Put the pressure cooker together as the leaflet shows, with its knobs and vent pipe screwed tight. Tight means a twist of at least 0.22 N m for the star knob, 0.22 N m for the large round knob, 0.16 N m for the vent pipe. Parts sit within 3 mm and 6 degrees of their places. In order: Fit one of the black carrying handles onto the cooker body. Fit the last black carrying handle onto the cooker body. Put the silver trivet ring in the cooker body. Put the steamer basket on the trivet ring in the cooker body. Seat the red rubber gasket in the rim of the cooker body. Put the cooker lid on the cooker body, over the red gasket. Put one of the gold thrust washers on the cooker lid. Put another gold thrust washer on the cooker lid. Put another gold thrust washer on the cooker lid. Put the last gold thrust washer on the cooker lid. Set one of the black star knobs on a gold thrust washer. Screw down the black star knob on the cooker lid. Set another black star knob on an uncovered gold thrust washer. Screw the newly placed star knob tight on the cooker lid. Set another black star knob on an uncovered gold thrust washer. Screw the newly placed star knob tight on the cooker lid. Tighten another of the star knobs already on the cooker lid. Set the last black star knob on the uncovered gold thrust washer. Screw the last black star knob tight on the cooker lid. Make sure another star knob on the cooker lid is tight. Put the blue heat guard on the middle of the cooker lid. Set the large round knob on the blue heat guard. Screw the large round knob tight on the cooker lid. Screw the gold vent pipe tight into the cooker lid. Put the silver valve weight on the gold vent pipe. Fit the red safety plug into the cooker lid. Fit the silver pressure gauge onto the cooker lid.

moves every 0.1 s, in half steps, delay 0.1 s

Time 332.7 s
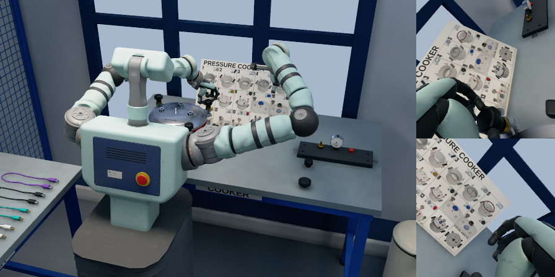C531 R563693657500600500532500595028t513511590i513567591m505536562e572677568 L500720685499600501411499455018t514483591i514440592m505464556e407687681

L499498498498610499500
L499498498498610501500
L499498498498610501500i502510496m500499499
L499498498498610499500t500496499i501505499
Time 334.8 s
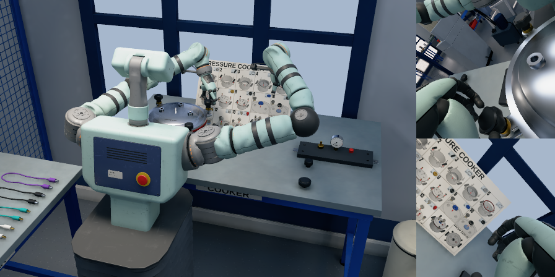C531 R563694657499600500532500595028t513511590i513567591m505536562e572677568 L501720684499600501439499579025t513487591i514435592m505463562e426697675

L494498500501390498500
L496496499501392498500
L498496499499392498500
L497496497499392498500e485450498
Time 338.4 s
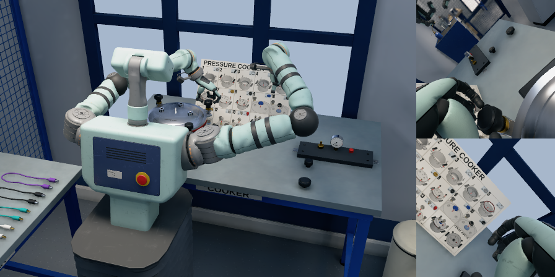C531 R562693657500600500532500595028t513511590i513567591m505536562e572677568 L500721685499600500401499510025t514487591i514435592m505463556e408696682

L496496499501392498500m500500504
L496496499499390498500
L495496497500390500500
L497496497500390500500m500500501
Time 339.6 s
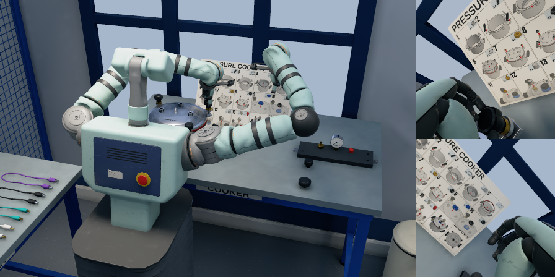C531 R563694658500600500532500595028t513511590i513567591m505536562e572677568 L500721685500600500527500404021t513485591i514440591m505463562e431664660

L497496497500508500500t501492498i501508497m500500497
L498496499500546500500t501492498m500500497
L498496499500586500500
L498498499500604500500m500500497
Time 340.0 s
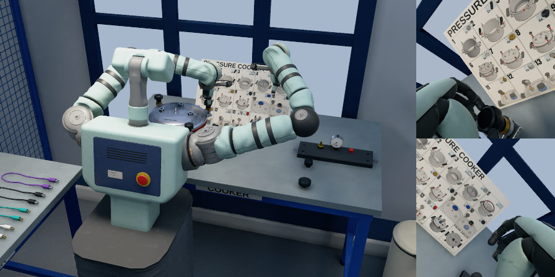C531 R563694657499600500532500595028t513511590i513567591m505536562e572677568 L500721685499600500512500401018t514483591i514440592m505463558e428664663

L499498498499608498500
L499496498498608499500
L499498498498610501500m500500498
L501498498499610498500
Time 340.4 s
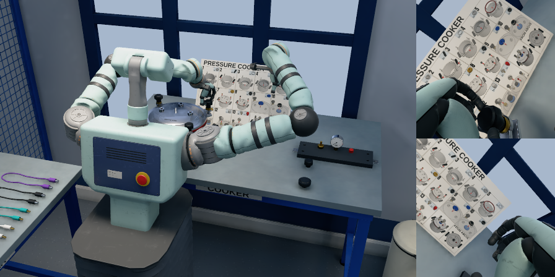C531 R562694658500600500532500595028t513511590i513567591m505536562e572677568 L500721685499600500436500423018t514483591i514440592m505463555e411678677

L499498496499608498500
L499498496498608499500t500493498i502510497m500499499
L501498496498608501500
L501498496500610500500
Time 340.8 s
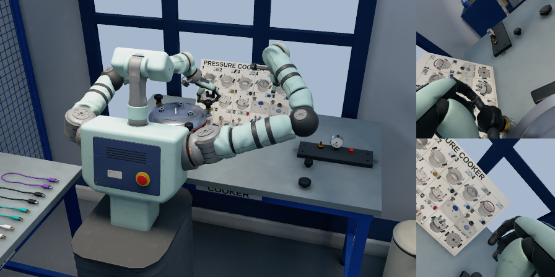C531 R563694658500600500532500595028t513511590i513567591m505536562e572677568 L500721685499600500400499495018t514482591i514440592m505463554e406694682

L498498494499610498500t500495498i501507497
L498498494500608500500t500498499i500502499
L498496494500602500500t500501500i500499500
L498496494500564500500i500499500
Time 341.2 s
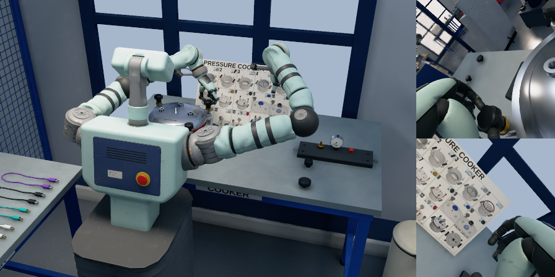C531 R563694658500600500532500595028t513511590i513567591m505536562e572677568 L500721685500600500429500570019t514483591i514440592m505462553e421698678

L496498495502514501500t499502500i500498500
L495498497503458503500t499502500i500497500
L496498499502412501500t499503500
L494496500502394499500t499503499
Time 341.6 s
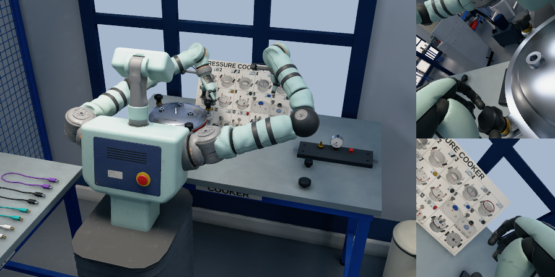C531 R563694657499600500532500595028t513511590i513567591m505536562e572677568 L501721684500600500439500579023t514485591i514437592m505462553e425697675

L494496500499392498500
L497496497499390498500t500499500i500499500m500501504
L497498497500390500500i499499499m500501506
L498498499500392500500m500501506e484440494
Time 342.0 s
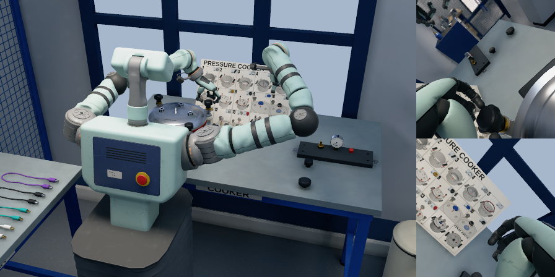C531 R562693657500600500532500595028t513511590i513567591m505536562e572677568 L500721685499600501401499510026t513488590i514436592m505463554e407695682

L496496499501392498500t500499500m500500505
L496496499501392498500
L496496499502392499500m500500502
L496496499501390502500
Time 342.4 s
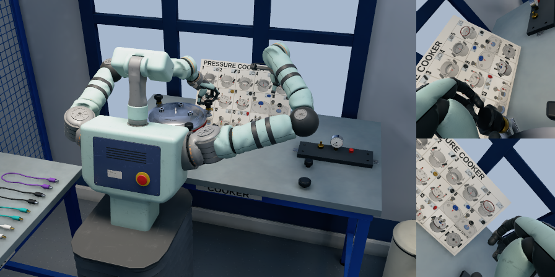C531 R563694657500600500532500595028t513511590i513567591m505536562e572677568 L500721685500600500425500434024t513486591i513435591m505464561e408680679

L495494497502390501500t500498500i500503500m500500501
L495494497502390501500t501495500i501505500
L497494497502398501500
L497492497502438501500t500499500i501505500
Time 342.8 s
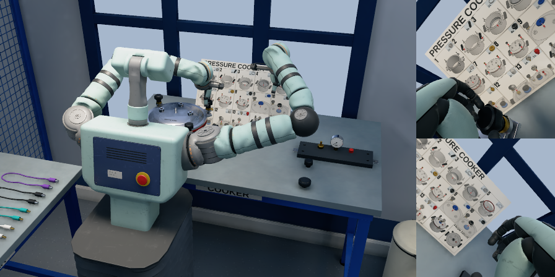C531 R563694657500600500532500595028t513511590i513567591m505536562e572677568 L499721685500600499499499400021t514485591i514438591m505464562e424665666

L498494499502486501500t500501499i500501499
L496496501500542500500t500498498i500504498m500500498
L496496499500586500500t501494498i501507497m500500497
L498496499500606500500t501493499
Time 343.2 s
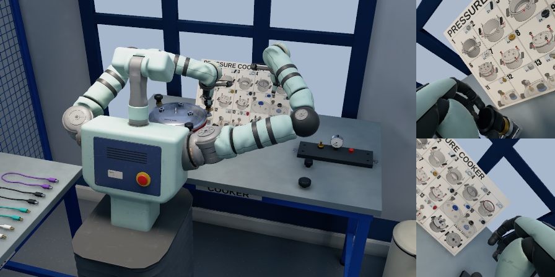C531 R563694657499600500532500595028t513511590i513567591m505536562e572677568 L500721685500600500512500401020t513484590i514440591m505464562e428664663

L498498499500610500500t500492499i501508498m500500497
L499498498500610500500
L499498498500610500500m500500497
L499498498498610499500
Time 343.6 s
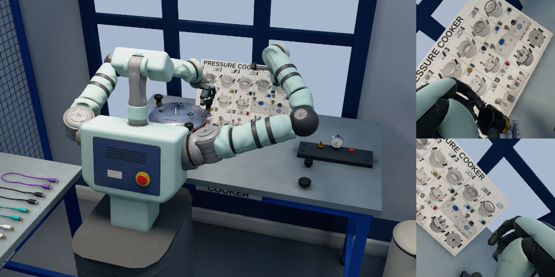C531 R563693658500600500532500595028t513511590i513567591m505536562e572677568 L500721685499600501436500423018t514483591i514440591m505463558e411676677

L499498498498608499500m500500497
L499498498499608498500
L499498498499610498500
L499498496498610501500m500499498
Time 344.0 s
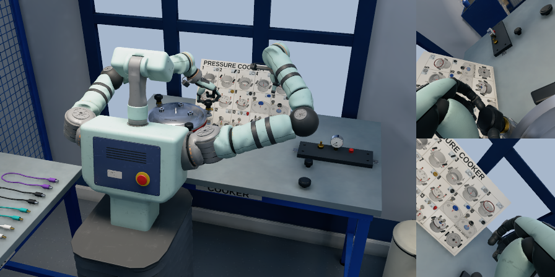C531 R563693657500600500532500595028t513511590i513567591m505536562e572677568 L500721685499600501400499495018t514483591i514440591m505463555e406693682

L499498496498610501500t500494498i501506498
L499498496498610499500t500498499i500502499m500500501
L498498494499604498500t500501500i500499500
L498498494499566498500t499502500i500499500
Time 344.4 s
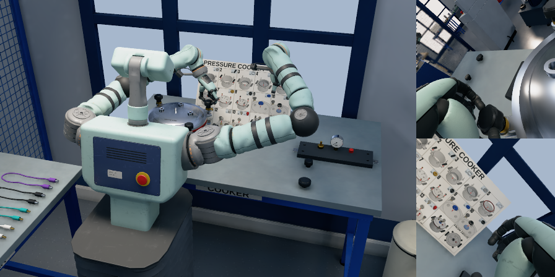C531 R563694657500600500532500595028t513511590i513567591m505536562e572677568 L500721685500600500429500570019t515483591i514440592m505463554e421697678

Lt499503500i500499500
Lt499503500i500498500
Lt499503500i500497500
L497498497500492500500t499501500
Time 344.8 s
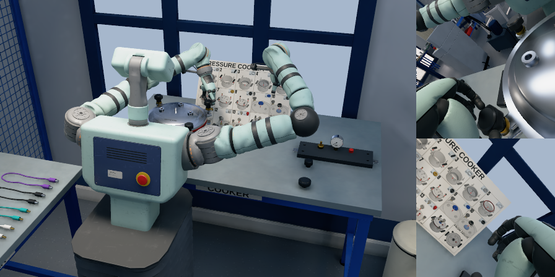C531 R563694657500600500532500595028t513511590i513567591m505536562e572677568 L501721684501600500452501587023t514486591i514438592m505463555e430695673

L497498497501454502500m500501504
L496496499501414502500t500499500m500500505
L494496502502396499500m500500505
L494496500501390498500
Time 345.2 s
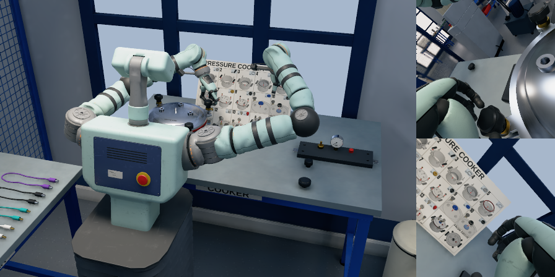C531 R563694657499600500532500595028t513511590i513567591m505536562e572677568 L501721685499600501425499566025t513487591i514436592m505464558e420698678

L495496497499390496500m500500502
L497496497499392496500
L498498499499392498500m500500501
L496498499499392498500
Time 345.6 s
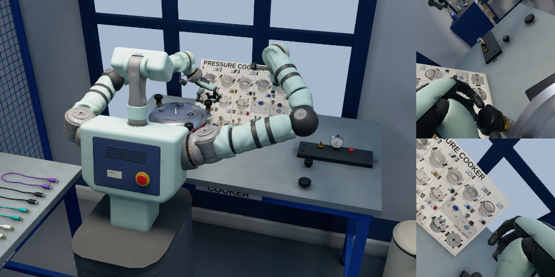C531 R563693657500600500532500595028t513511590i513567591m505536562e572677568 L500721685499600500401499489024t514486591i514436592m505464561e405691682

L495496497502392499500
L496494499502392499500
L498494499502392499500
L497496497500390500500t500497500i500503500
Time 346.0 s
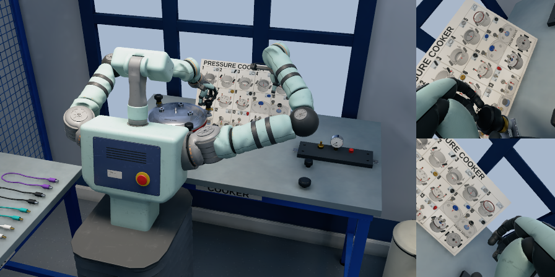C531 R563694657500600500532500595028t513511590i513567591m505536562e572677568 L500721685500600500441500420024t514486591i514436592m505464562e411674676

L495496497501390502500t500495500i500505500
L495494497502398501500i500505500
L497494497502436501500t500501499i501505500
L497496497500486500500t500500499i500501499
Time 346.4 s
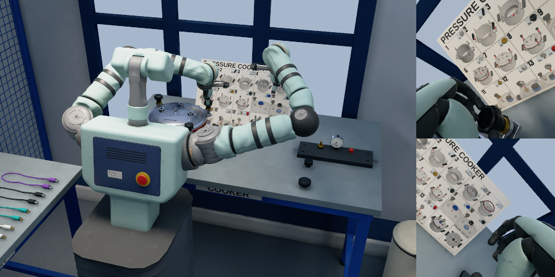C531 R563694657500600500532500595028t513511590i513567591m505536562e572677568 L499721685500600500517500402020t513484591i514440592m505464562e429662661

L498498499498542501500t501497499i501504498m500500499
L498498499498586501500t501493498i501507497m500500497
L497496497500606500500t500493498
L498496499500610500500t500492498i501508497m500500497
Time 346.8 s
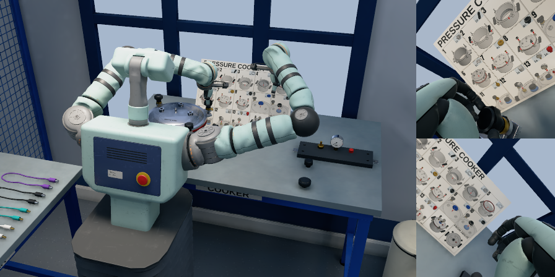C531 R563694658500600500532500595028t513511590i513567591m505536562e572677568 L500721685499600499493499400019t514484590i514441591m505464561e424664666

L499496498500610500500m500500497
L499496498499610498500
L499498498498610499500i502509497m500500497
L499498498498608499500
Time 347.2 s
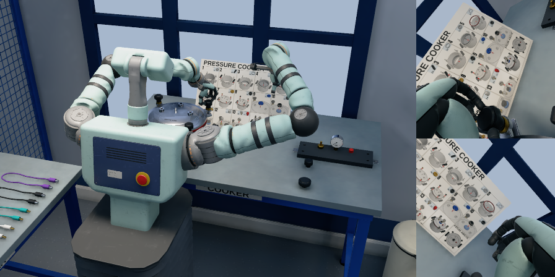C531 R563693658500600500532500595028t513511590i513567591m505536562e572677568 L500721685499600501421499438018t514483591i514440591m505463557e408679679

L499498496499608498500
L499498496499610498500i501509497m500499498
L499496496498610499500
L499496496498608501500t500495499i501507498m500500499
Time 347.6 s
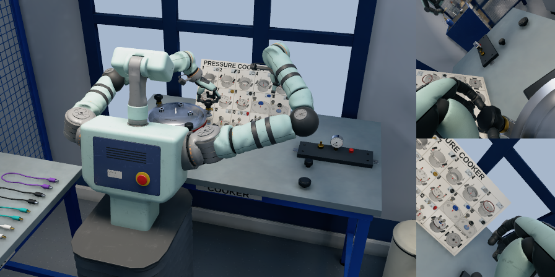C531 R563694657500600500532500595028t513511590i513567591m505536562e572677568 L500721685499600501401499516018t514483591i514440592m505463554e407695682

L499498496498608501500t500498499i501503499m500501501
L498498494498602499500t499501500i501500500
L498496494499564498500t499502500i500499500
L498498494502514499500t499502500i500498500
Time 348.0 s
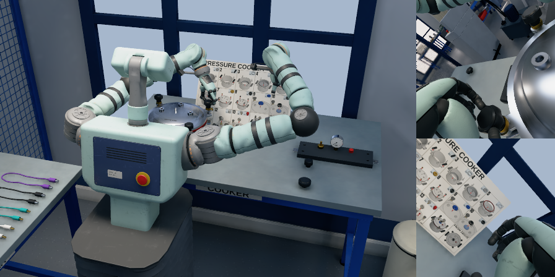C531 R563694657500600500532500595028t513511590i513567591m505536562e572677568 L500721685501600500443501582019t515483591i514439592m505464554e426696675

L495498497501458504500t499502500i500497500e464526521
L496496499501414502500t499502500
L496496499500394500500t499502500
L496496499500390500500
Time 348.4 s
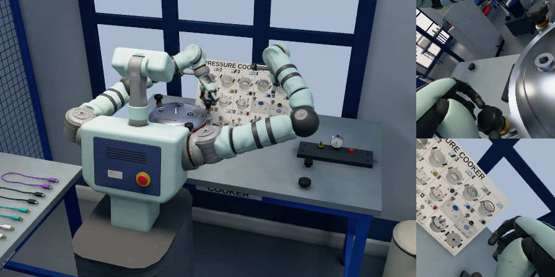C531 R563694658500600500532500595028t513511590i513567591m505536562e572677568 L501721685500600501425499566023t514486591i515437592m505464555e420699678

L495496497499392498500t500500499i499499499m500500503
L497496497499392498500m500500505e459464508
L498498499499392498500t500499500m500500505
L496498499499392498500t500499500m500500504
